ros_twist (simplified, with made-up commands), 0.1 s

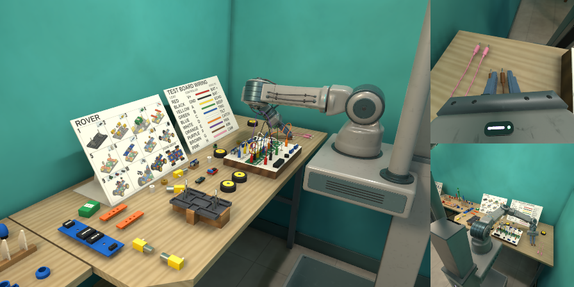R 418 -359 33, -69 -25 -68, -34 94 0, 22. Base. Camera -73 1168 609, 47 -80 -38, -85 -52 2

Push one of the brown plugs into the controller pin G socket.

twist: {linear: {x: 0.000, y: -0.001, z: -0.025}, angular: {x: 0.01, y: -0.01, z: -0.04}}
gripper: {position: 0.022}
cmd_vel: {linear: {x: 0.000, y: 0.000}, angular: {z: 0.00}}
